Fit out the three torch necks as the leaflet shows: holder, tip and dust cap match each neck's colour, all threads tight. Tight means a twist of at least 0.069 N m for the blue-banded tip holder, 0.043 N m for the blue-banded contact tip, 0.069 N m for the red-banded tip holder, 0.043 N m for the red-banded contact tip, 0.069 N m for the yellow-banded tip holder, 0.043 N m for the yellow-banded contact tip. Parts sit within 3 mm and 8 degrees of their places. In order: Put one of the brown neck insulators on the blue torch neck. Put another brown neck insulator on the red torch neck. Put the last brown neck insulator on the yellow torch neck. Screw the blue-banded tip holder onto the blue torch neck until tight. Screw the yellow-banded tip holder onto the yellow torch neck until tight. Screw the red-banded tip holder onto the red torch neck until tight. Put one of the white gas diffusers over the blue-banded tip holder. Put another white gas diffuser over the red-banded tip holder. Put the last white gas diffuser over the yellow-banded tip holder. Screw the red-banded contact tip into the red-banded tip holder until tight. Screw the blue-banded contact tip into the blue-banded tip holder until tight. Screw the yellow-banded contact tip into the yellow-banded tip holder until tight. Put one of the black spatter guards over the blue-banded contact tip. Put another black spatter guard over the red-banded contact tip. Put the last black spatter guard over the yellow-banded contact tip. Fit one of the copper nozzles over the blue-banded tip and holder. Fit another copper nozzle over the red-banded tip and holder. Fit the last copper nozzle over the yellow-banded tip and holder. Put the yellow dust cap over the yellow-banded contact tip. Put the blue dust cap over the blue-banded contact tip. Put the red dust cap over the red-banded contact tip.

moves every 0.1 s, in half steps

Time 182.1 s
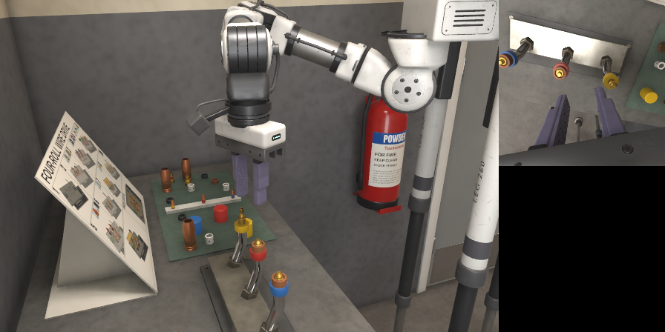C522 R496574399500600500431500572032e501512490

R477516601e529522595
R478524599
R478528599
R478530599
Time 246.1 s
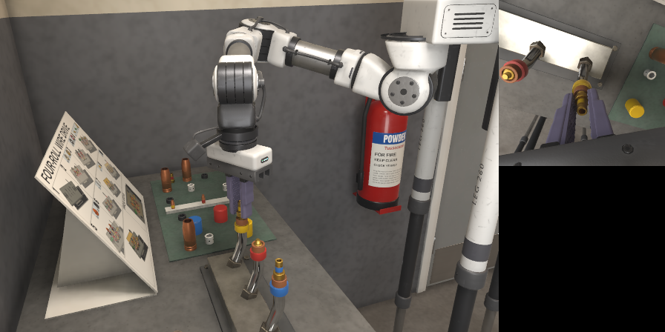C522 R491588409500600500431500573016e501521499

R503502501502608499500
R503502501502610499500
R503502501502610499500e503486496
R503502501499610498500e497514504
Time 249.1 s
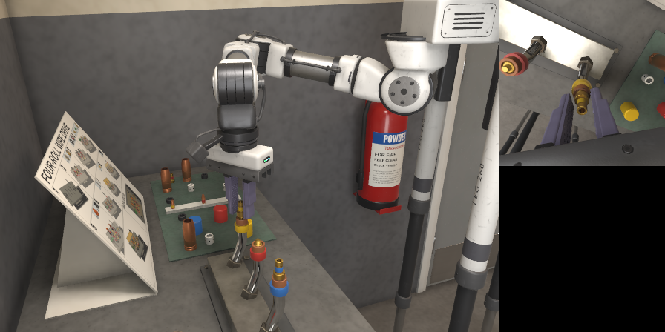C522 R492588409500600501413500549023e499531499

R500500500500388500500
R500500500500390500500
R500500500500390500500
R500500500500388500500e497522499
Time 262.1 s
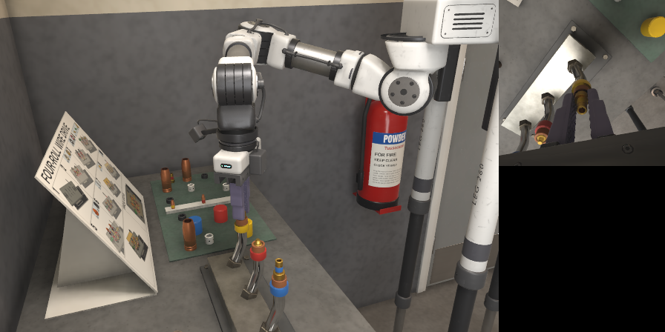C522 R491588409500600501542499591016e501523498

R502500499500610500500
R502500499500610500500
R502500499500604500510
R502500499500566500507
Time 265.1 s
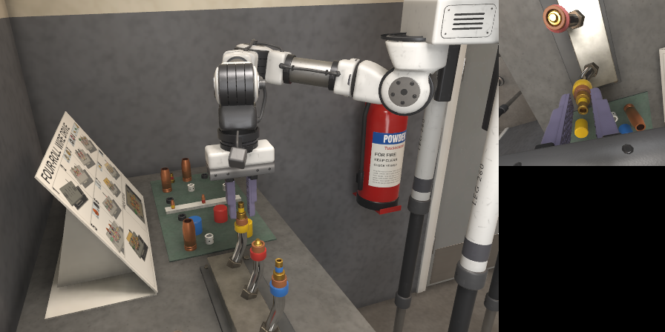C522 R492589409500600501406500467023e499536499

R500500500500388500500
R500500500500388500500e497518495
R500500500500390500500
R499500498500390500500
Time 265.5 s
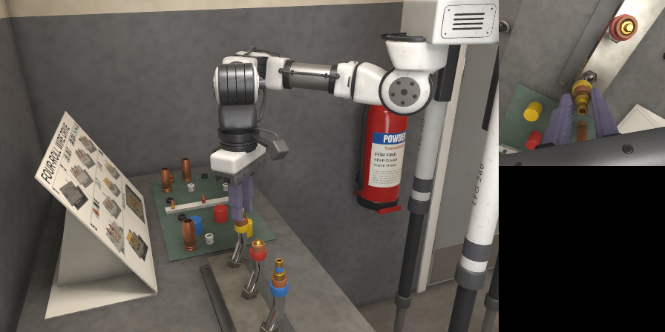C522 R492589409500600501461501408023e498539499

R500500500502388499500
R500500500502388499500
R500500500500390500500e498518496
R500500500500390500500
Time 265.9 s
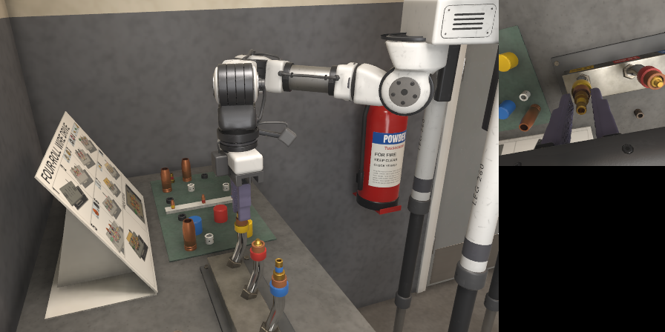C522 R492588409500600501542501409023e498542498

R500500500500388500500
R500500500500388500500
R500500500500398500500
R500500500500436500500
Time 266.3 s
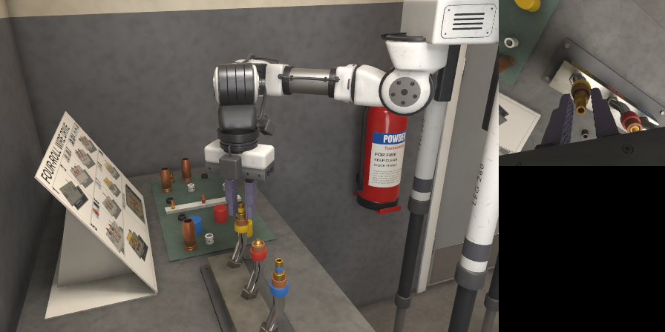C522 R492588409500600501595500468023e498544498

R500500500500476500500
hold
R500500500500500500492
hold
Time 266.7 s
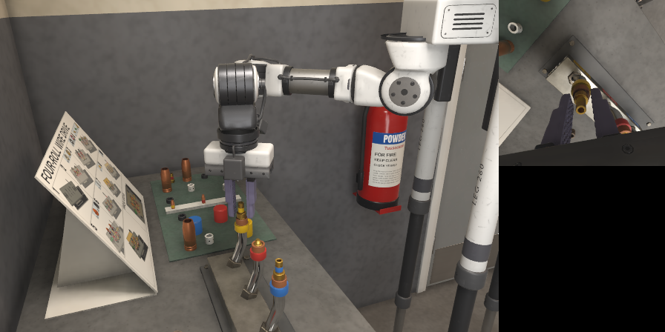C522 R492588409500600501598500478023e498544498

hold
hold
R500500500500500500493
hold
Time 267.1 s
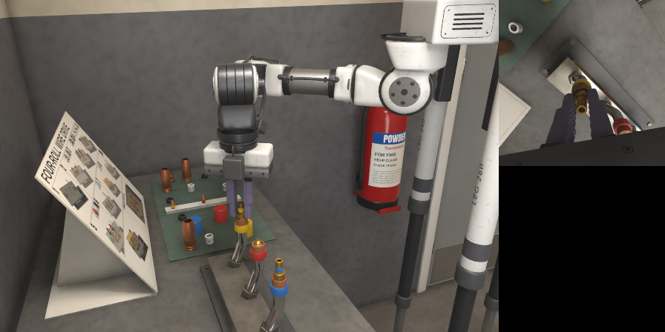C522 R492588409500600501598500478016e498544498

R500500500500500500493
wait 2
R502500499500548500500
R502500499500594500500e499500498
R502500499500610500500
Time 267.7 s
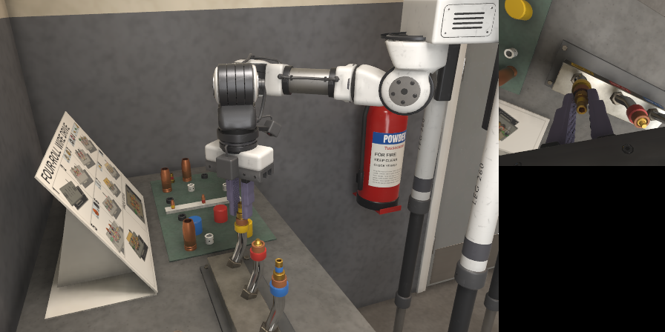C522 R492589409500600501579501438016e498543498

R502502499500610500500
R502502499500610500500
R502502499500610500500
R502502499499612498500
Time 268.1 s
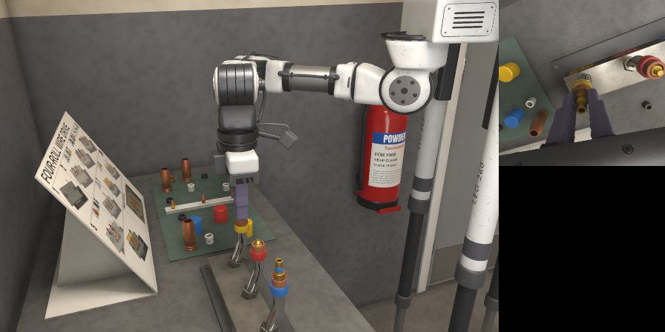C522 R491589409500600501518501402016e498541498

R502502499499612498500
R502502499500610500500
R502502499500610500500
R502502499500612500500
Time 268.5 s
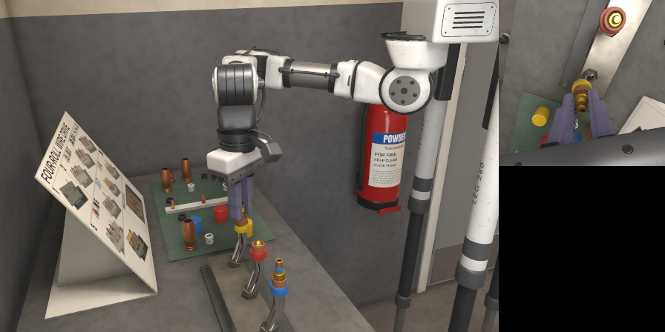C522 R491589409500600501431501428016e498538499

R502502499500612500500
R502502499500610500500
R502502499500610500500
R502502499500612500500e502488499
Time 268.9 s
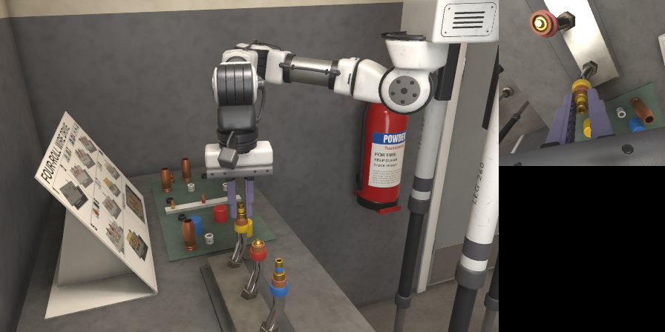C522 R492589409501600501400501502016e499534499

R502502499500612500500
R502502499500610500500
R502502499500610500500
R502502499500610500500
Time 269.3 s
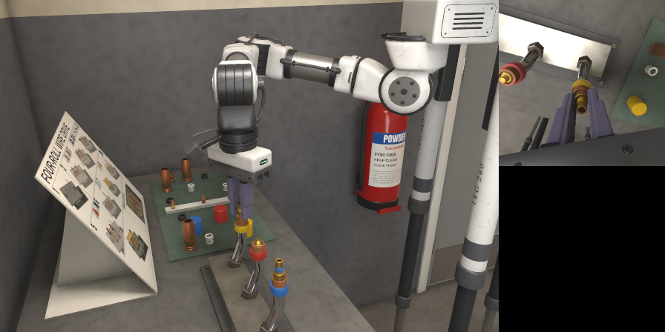C522 R492589409501600501427500568016e499531499

R502502499500612500500
R502502499500612500500e503484496
R502502499500610500500
R502502499500610500500
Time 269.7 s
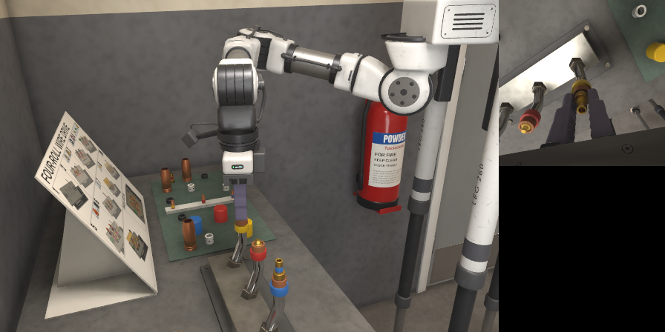C522 R492589409500600501512499599016e500527499

R502502499500612500500
R502502499502612499500
R502502499502610499500
R502502499500610500500e505478497
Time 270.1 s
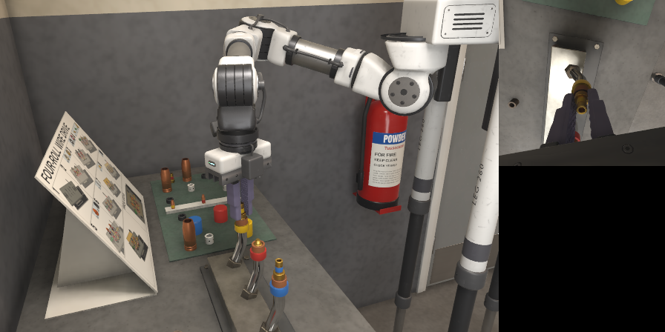C522 R491589409500600501582499558016e501520498

R503502501500604500510
R503502501500566500507
hold
hold
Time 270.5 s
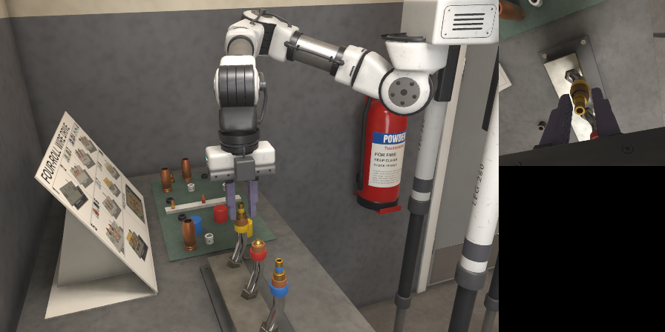C522 R492589409500600501598500522023e502517497

hold
hold
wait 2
R500500500500454500500
R500500500499408498500
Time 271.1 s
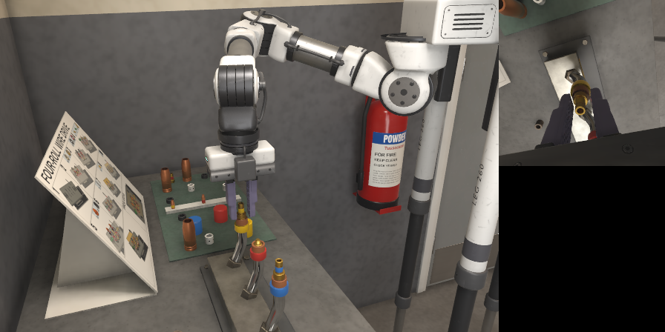C522 R492589409500600501597500526023e502518498

R500500500499390498500
R497500499500390500500e492530502
R498500501501390502500
R500500500500388500500
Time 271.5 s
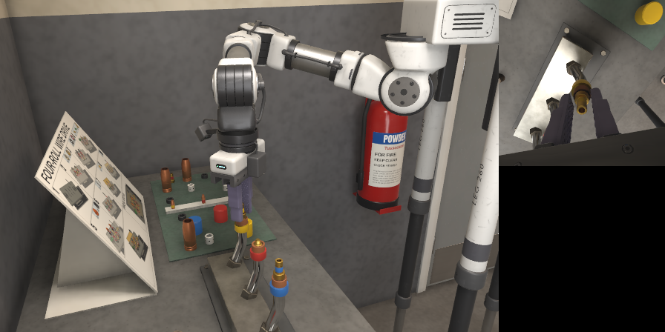C522 R492589409500600501538499592023e501524498

R500500500500388500500
R500500500500388500500e495528503
R500500500500390500500
R500502500500390500500
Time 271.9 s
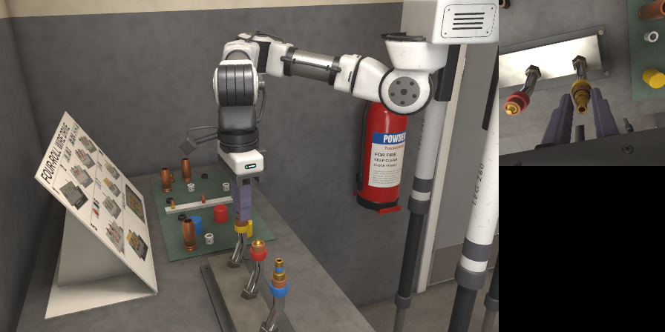C522 R492589409500600501457499590023e500530499

R500500500500388500500
R502500499500388500500
R500500500500390500500e496522497
R499500498500390500500
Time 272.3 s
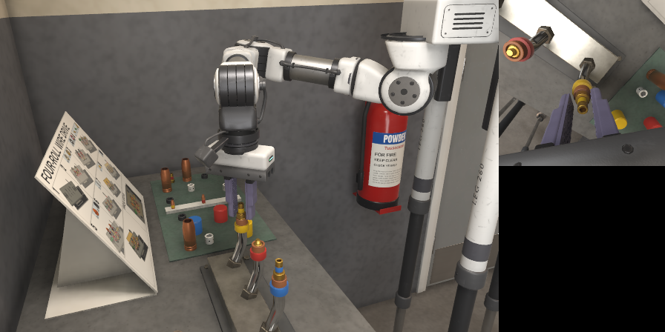C522 R492589409500600501404500529023e499533499

R499500498500388500500
R500500500500388500500
R500500500499388498500e498522501
R500500500500390500500
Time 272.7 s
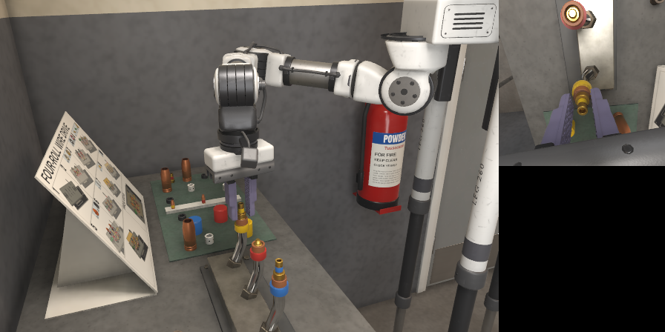C522 R492589409500600501415501448023e498537499

R500500500500390500500
R500500500502388499500
R500500500500388500500
R500500500500388500500e498516496
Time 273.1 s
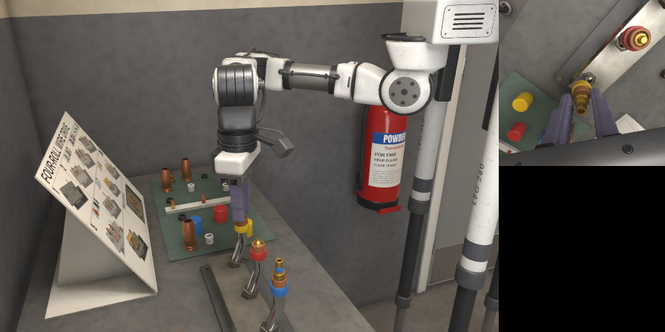C522 R492589409501600501481501402023e498540499

R500500500500390500500
R500500500500390500500
R500500500500388500500
R500500500500388500500
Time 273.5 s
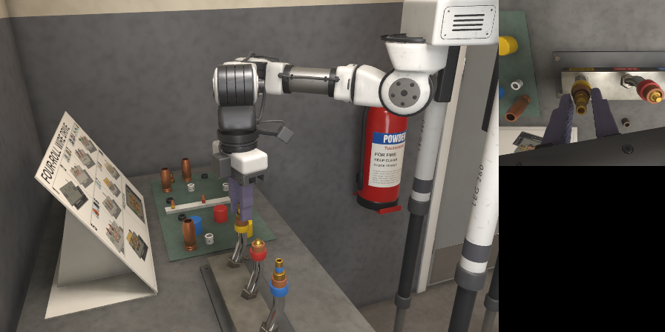C522 R492589409501600501560500420023e498543498

R500500500500390500500
R500500500500396500500e498512496
R500500500500434500500
hold
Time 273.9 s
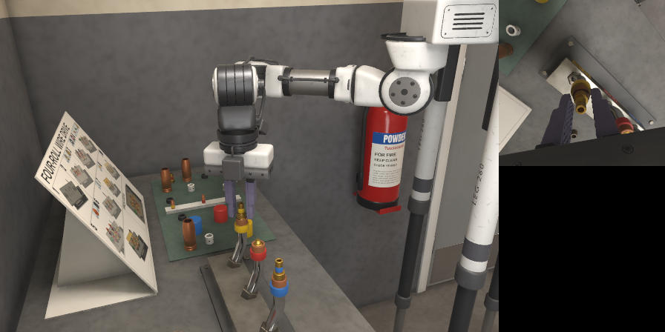C522 R492589409501600501597499477023e498545498

hold
R500500500501500502492
hold
hold
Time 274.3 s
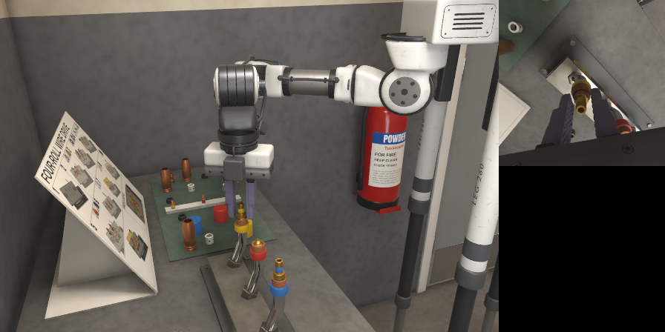C522 R492589409500600501598500479017e498544498

R501500502499500498493
hold
R501500502500500500493
hold
hold
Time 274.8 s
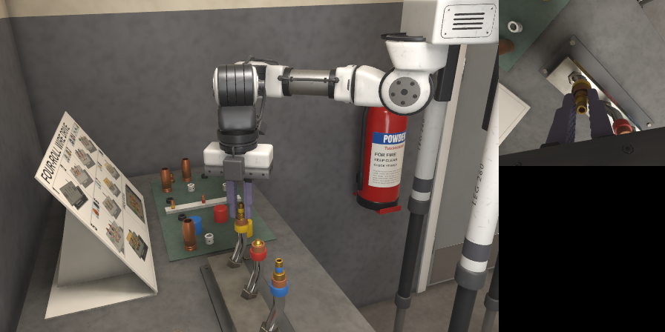C522 R492589409500600501598500479016e498545498

R500500500502544499500
R501500502502588499500
R501500502500604500500
R501498502500604500500
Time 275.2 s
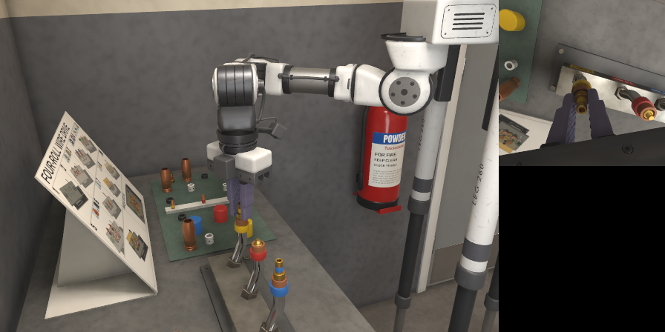C522 R491589409500600501568500426016e498543498

R503498501500604500500e501492502
R502498499500604500500
R502498499500604500500
R502496499500604500500
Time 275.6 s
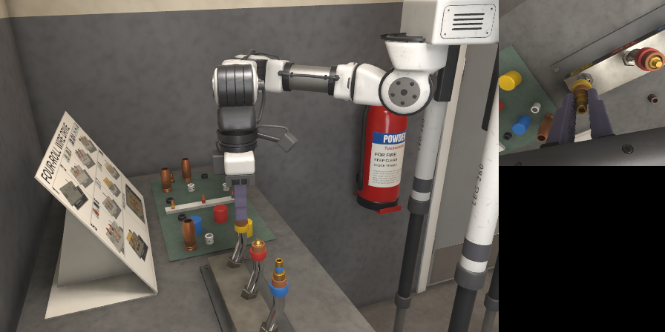C522 R491589409500600501506501400016e498541498

R502496499500604500500
R502496499500604500500e500494500
R502496499500604500500
R502496499500604500500
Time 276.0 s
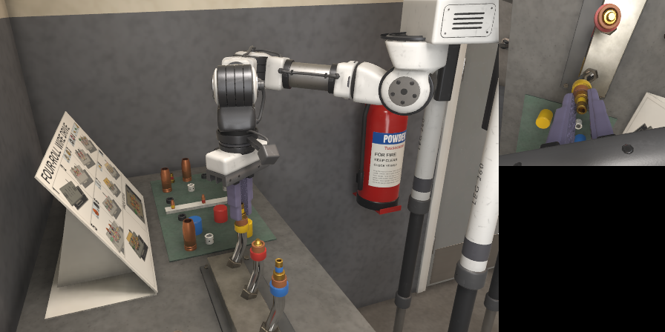C522 R491589409500600501427501432016e498539498

R502494499498604501500
R502494499498604501500
R502494499500604500500
R500494500500604500500
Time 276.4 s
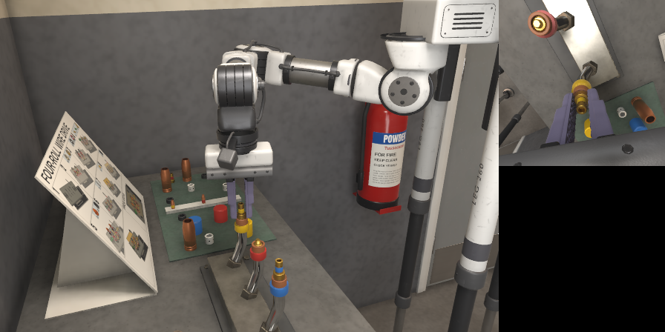C522 R492589409501600501400501503016e499535499

R499494498500604500500
R499494498500604500500
R500494500501604502500
R500494500501604502500
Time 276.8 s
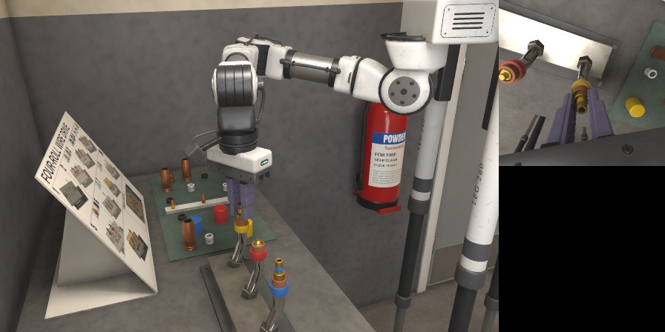C522 R492589409501600501424500565016e499531499

R500494500501604502500
R500494500498604501500e504484500
R500494500500604500500
R500496500500606500500
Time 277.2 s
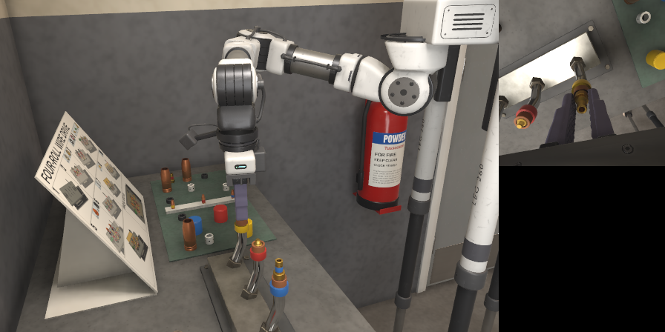C522 R492589409501600501502499600017e500527499

R500498500501606502500
R500498500500598500500
R500498500500562500500
hold
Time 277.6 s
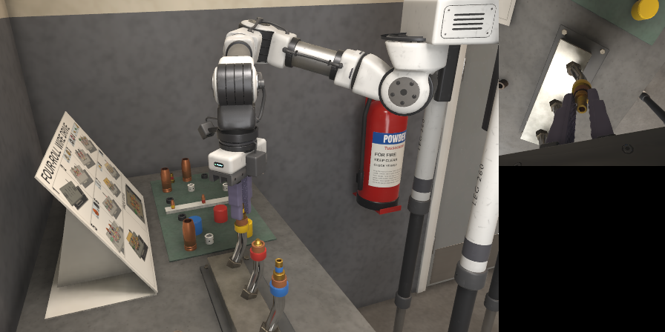C522 R491588409500600501555499583016e501522499

hold
hold
R500500500500500500512
hold
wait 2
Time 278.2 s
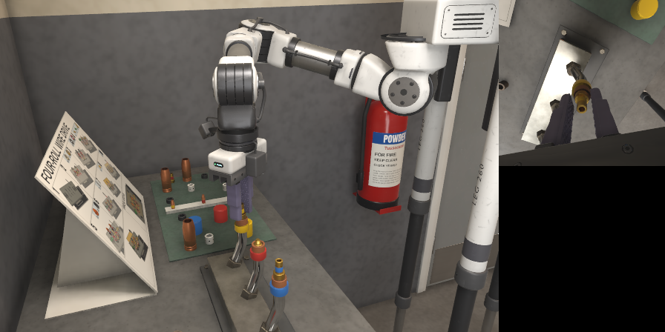C522 R491588409500600501555499583028e501522498

hold
hold
R500486500
R500460500
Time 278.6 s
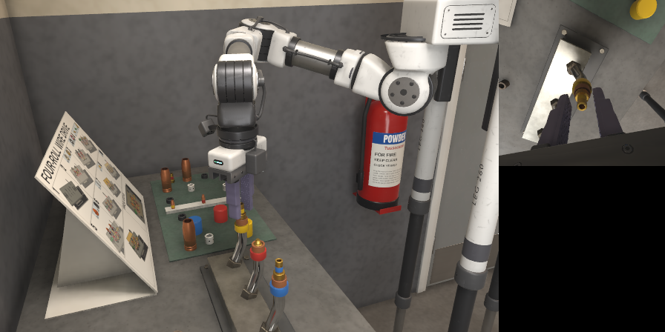C522 R491586409500600501555499583028e501521498

R498434505500492500500
R493414514502476499500e512476512
R481418535502456499500
R467442566500438500500
